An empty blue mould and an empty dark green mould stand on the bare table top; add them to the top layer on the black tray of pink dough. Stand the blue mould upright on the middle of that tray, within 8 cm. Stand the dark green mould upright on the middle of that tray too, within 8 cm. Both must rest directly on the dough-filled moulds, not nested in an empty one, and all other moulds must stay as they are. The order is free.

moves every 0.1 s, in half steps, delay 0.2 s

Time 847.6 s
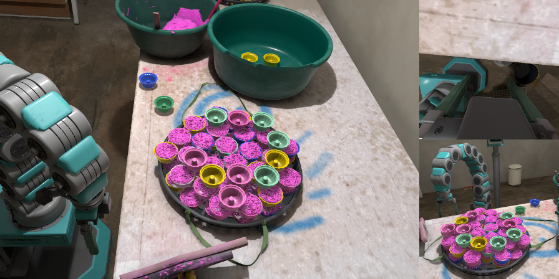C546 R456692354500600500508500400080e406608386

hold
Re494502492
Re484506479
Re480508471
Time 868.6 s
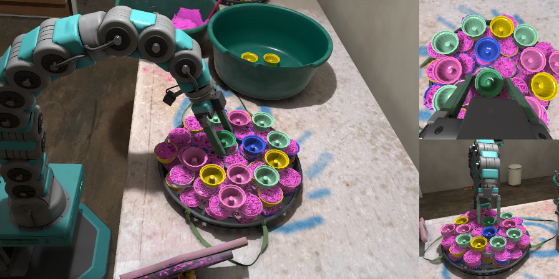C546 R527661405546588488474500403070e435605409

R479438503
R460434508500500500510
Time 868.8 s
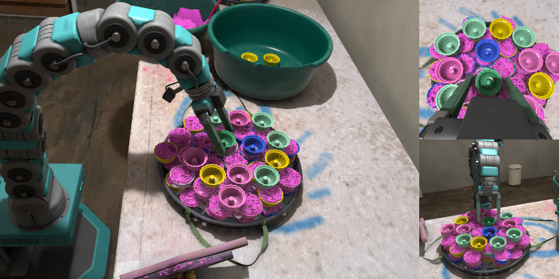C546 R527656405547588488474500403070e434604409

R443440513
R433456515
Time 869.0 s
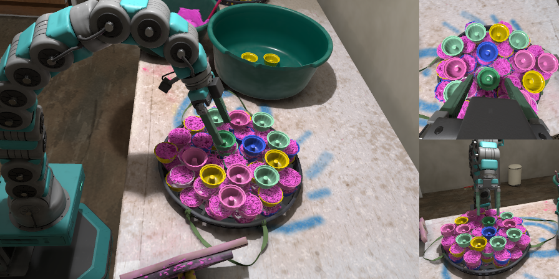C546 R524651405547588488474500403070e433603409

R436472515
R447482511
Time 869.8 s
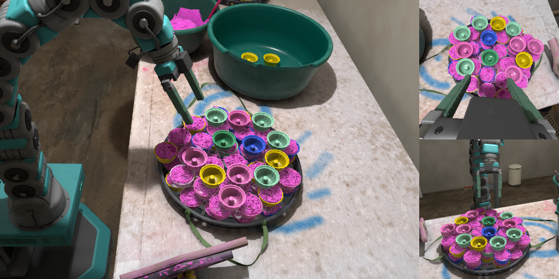C546 R507642410547588488474500403080e417598412

hold
hold
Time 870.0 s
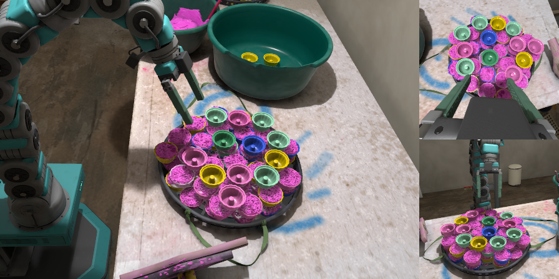C546 R507642410547588488474500403080e417598412

hold
hold
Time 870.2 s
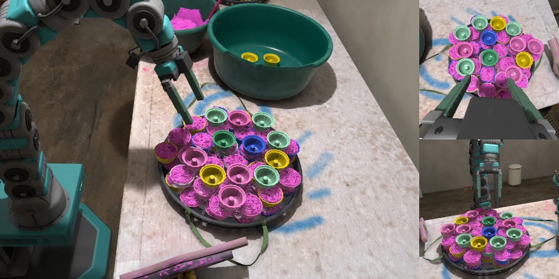C546 R507642410547588488474500403080e417598412

hold
hold
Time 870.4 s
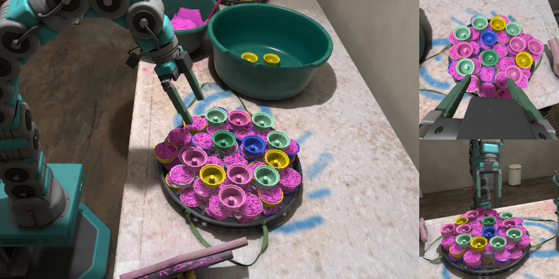C546 R507642410547588488474500403080e417598412

done
